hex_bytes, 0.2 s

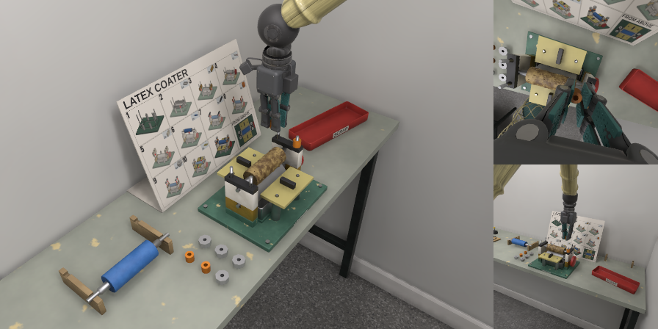R 64 582 878, 0 100 1, 60 0 80, 15. Base. Camera 792, 0 63 77, 100 0 0

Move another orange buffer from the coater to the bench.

7695A87F3800800800FFF800800800
